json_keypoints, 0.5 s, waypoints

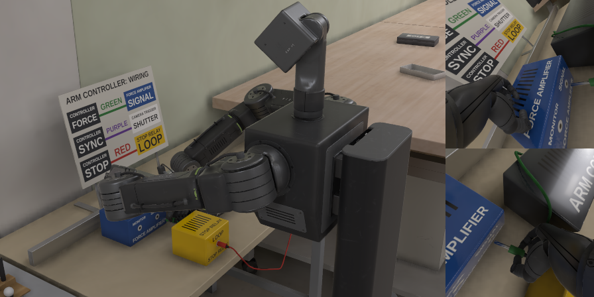R 532 -105 859, 20 57 -80, -4 -81 -59, 3, tips 14 27 90, 15 48 92, 6 38 52, -9 36 47, -18 35 43. L 643 -29 909, 10 -9 -99, -76 64 -14, 14, tips 14 -21 90, 14 -58 91, 5 -37 62, -8 -34 55, -18 -33 50. Base. Camera -441 1044 1736, 52 -76 -39, -83 -56 -1
{"right": {"points": [507.4, -173.1, 954.4, 532.1, -95.2, 865.8, 531.3, -114.1, 852.0], "thumb": [14.2, 27.0, 90.3], "index": [15.3, 47.7, 92.1], "middle": [5.6, 38.3, 52.4], "ring": [-8.8, 36.2, 46.8], "little": [-18.2, 34.9, 42.6]}, "left": {"points": [630.7, -18.1, 1027.9, 630.2, -17.8, 906.7, 656.0, -39.6, 911.3], "thumb": [14.0, -20.9, 89.8], "index": [14.1, -58.4, 91.3], "middle": [5.5, -36.9, 62.1], "ring": [-7.9, -33.6, 55.4], "little": [-17.9, -33.2, 50.1]}, "base": [0.0, 0.0, 0.000]}

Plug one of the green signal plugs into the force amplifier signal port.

{"right": {"points": [523.5, -176.1, 955.7, 545.2, -98.8, 866.0, 544.3, -114.9, 854.1], "thumb": [15.2, 35.0, 87.2], "index": [16.9, 40.4, 88.5], "middle": [5.6, 38.3, 52.3], "ring": [-9.0, 35.6, 47.2], "little": [-17.7, 34.2, 43.3]}, "left": {"points": [630.2, -17.6, 1017.5, 627.8, -16.1, 895.9, 657.8, -41.3, 901.4], "thumb": [17.9, -15.0, 94.0], "index": [14.4, -59.1, 92.0], "middle": [5.5, -36.4, 62.0], "ring": [-7.9, -33.6, 54.9], "little": [-17.4, -33.2, 50.0]}, "base": [0.0, -0.1, 0.000]}
